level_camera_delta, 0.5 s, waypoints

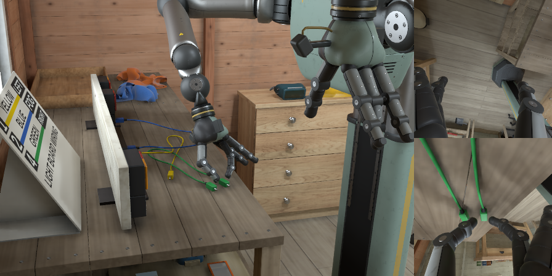R 42 511 1161, 30 87 -40, 80 0 60, 20, tips 0 -20 145, 23 103 129, 0 18 146, -23 101 131. L 196 216 680, 0 100 0, -40 0 92, 126, tips 0 76 145, 23 -101 130, 0 -74 147, -23 -101 130. Base. Camera 541, 0 34 94, 100 -1 0

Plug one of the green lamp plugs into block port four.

R500513499500496500500t500500500i500500500m500500500r500502499 L500500500500500500500t500500500i500498498r500498498 B500500500
